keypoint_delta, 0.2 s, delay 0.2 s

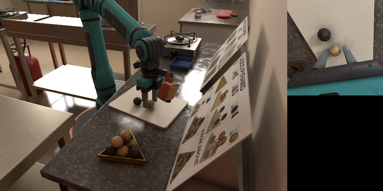R 18 489 735, 0 100 0, 63 0 77, 50. Camera 528, -1 53 85, 100 2 0

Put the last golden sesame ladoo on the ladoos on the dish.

R500503500
